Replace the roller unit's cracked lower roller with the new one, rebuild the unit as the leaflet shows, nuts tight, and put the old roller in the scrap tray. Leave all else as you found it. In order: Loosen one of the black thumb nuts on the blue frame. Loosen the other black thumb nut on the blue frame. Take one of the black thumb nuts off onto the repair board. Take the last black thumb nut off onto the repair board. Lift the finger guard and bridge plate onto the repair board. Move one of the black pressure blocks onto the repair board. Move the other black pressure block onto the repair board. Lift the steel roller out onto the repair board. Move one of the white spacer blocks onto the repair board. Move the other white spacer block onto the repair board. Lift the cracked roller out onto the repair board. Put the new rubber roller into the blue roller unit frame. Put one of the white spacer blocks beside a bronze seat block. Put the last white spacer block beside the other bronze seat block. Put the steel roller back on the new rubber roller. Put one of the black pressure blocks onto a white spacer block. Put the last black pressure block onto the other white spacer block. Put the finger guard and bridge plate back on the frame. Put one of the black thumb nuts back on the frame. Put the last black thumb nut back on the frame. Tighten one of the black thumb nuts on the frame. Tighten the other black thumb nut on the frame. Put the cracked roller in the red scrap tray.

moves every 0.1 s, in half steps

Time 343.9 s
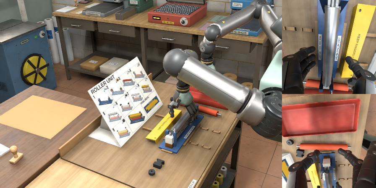C529 R571710627500600501586500449048t500466645i523603629m500532647r477601631e637615650 L536720577500600500414500551079t500554645i523457646m500457647r477457647e524619509

L501510496t500490500i500512500m500512500r500512500
L501510498t500490500i500505500m500505500r500506500
L501508498t500490500i500505500m500505500r500505500
L501508498t500490500i500504500m500504500r500504500
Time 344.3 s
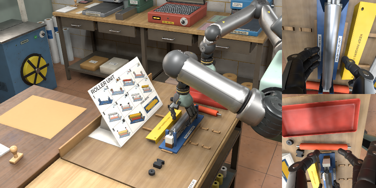C529 R571710627500600501586500449048t500466645i523603629m500532647r477601631e637615650 L536722577500600500414500551060t500544645i523466646m500466647r477467647e524620510

Lt500489500
Lt500497500i500502500
Lt500485497i500509498m500509498r500509498
Lt500498500i500501500m500501500r500501500
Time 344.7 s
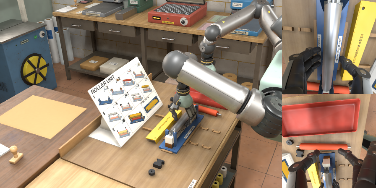C529 R571710627500600501586500449048t500466645i523603629m500532647r477601631e637615650 L536723577500600500414500551049t500536645i523470646m500470647r477470647e523621510

Lt500496500m500499500r500499500
Lt500501501
L501498496
Li500499500
L499498496
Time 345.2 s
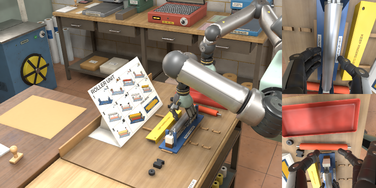C529 R571710627500600501586500449048t500466645i523603629m500532647r477601631e637615650 L536723577500600500414500551043t500532645i523471646m500470646r477470646e523621510

hold
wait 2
Lt500497500i500503500m500503500r500503500
Lt500495500i500505500m500505500r500505500
hold
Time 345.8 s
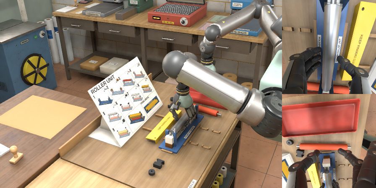C529 R571710627500600501586500449048t500466645i523603629m500532647r477601631e637615650 L536723577500600500414500551042t500531645i523471646m500471646r477471646e523621510

Lt500495500i500505500m500504500r500504500
Lt500495500i500505500m500504500r500504500
Lm500504500r500504500
Lt500496500i500505500m500504500r500504500
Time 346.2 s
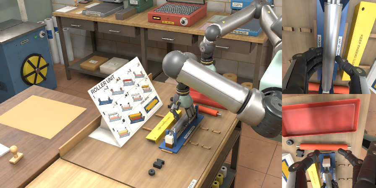C529 R571710627500600501586500449048t500466645i523603629m500532647r477601631e637615650 L536723577500600500414500551030t500525645i523477647m500477646r477477646e523621510

Lt500496500i500499500m500505500r500504500
Lt500494498i500503499m500503499r500503499
L501500498t500481493i500510497m500509497r500509497
Lt500469485i500518494m500516494r500516494
Lt500467482i500520493m500519493r500518493
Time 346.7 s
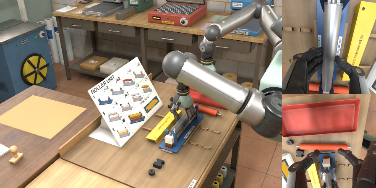C529 R571710627500600501586500449048t500466645i523603629m500532647r477601631e637615650 L536723577500600500414500551025t500522644i523479646m500479646r477479646e523621510

Lt500467483i500520493m500520493r500520493
Lt500468483
Li500521493
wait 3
L501490496
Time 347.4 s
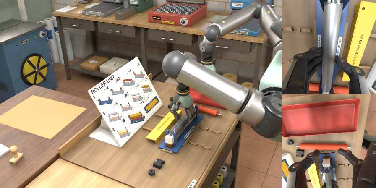C529 R571710627500600501586500449048t500466645i523603629m500532647r477601631e637615650 L536723577500600500414500551024t500521644i523479647m500479646r477479646e523621510

L503480497
L502466499
L501452498
L503436497
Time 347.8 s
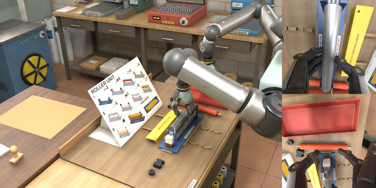C529 R571710627500600500586500449048t500466645i523603629m500532647r477601631e637615650 L536716577500600500414500551024t500521644i523479647m500479646r477479646e524618509

L506428493
L520438481
L543460458
L560484440e493488465
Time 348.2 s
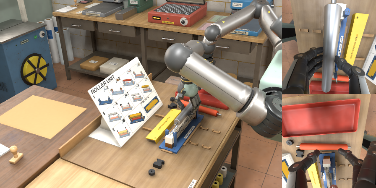C529 R571710627500600500586500449048t500466645i523603629m500532647r477601631e637615650 L540707573500600500414500551024t500521644i523479647m500479646r477479646e525611503

L567508431e488498468
L555538443e485518486
L532570467e481540509
L512580487e483548522
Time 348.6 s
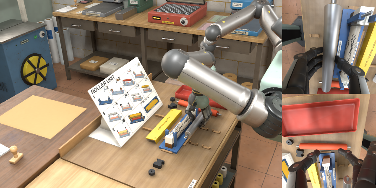C529 R571710626500600501586500449048t500466645i523603629m500532647r477601631e637615650 L551718562500600500414500551024t500521644i523479647m500479646r477479646e522615500

L505564497e488540522
L502546499e493530517
L501534498e496524513
L501526496e495522509
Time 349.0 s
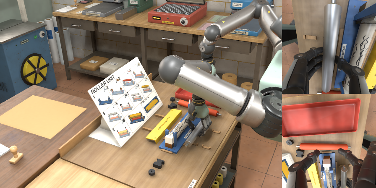C529 R571710627500600500586500449048t500466645i523603629m500532647r477601631e637615650 L551728562500600500414500551024t500521644i523479647m500479646r477479646e520622504

L504520495e498516508
L503514497e498510506
L502512499e498510506
L501510498t500469485i500521492e497512503
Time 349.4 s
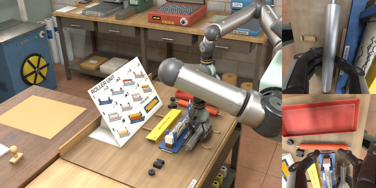C529 R571710627500600501586500449048t500466645i523603629m500532647r477601631e637615650 L552733562500600500414500551024t500521644i523479647m500479646r477479646e519625506

L501510496e499512504
L501506496e499508502
L501500496e501502502
Le500502500
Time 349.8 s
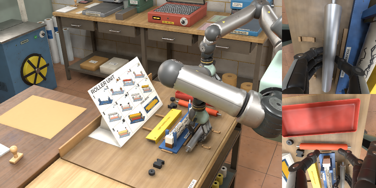C529 R571710627500600501586500449048t500466645i523603629m500532647r477601631e637615650 L552735562500600500414500551024t500521644i523479647m500479646r477479646e519627506

L501498498
hold
L501494498
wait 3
L501500496t500480492i500513496m500512496r500512496
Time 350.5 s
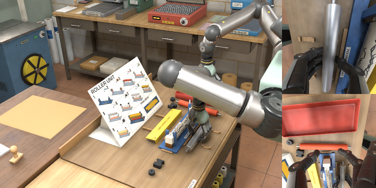C529 R571710627500600501586500449048t500466645i523603629m500532647r477601631e637615650 L552735562500600500414500551024t500521644i523479647m500479646r477479646e519627506

R501496496 Lt500496499i500502500m500502500r500502500
L501500496t500501500i500499500m500499500r500499500
hold
Lt500500499i500499500m500499500r500499500
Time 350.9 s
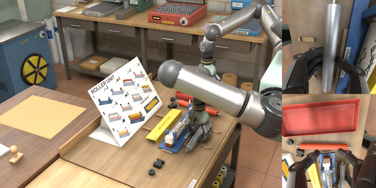C529 R571710627500600501586500449048t500466645i523603629m500532647r477601631e637615650 L552735562500600500414500551028t500524644i523478647m500478647r477478647e519627506

Li500499500m500499500r500499500
Lt500503500i500496500m500496500r500496500
Lt500504500
Lt500504500
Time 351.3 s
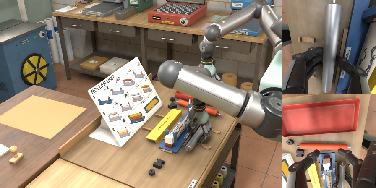C529 R571710627500600501586500449048t500466645i523603629m500532647r477601631e637615650 L552735562500600500414500551033t500526644i523475647m500475647r477475647e519627506

L501500498
hold
hold
L501494498
L501482498
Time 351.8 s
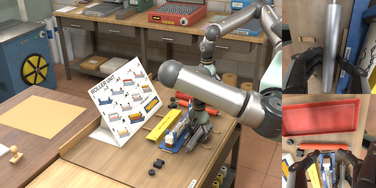C529 R571710627500600501586500449048t500466645i523603629m500532647r477601631e637615650 L552734562500600500414500551035t500527644i523474647m500474647r477474647e519627506

L501468496
L501462496i500499500m500499500r500499500
L501452498t500501501
L502432499
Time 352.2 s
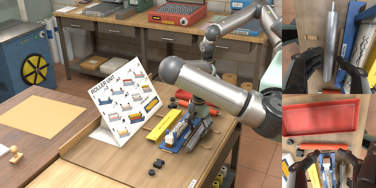C529 R571710627500600501586500449048t500466645i523603629m500532647r477601631e637615650 L552725562500600500414500551037t500528644i523473647m500473647r477473647e520623504

R501500498 L497416495e514448473
L486408490e515444463
R498498493 L468418481
R488494482 L440446469
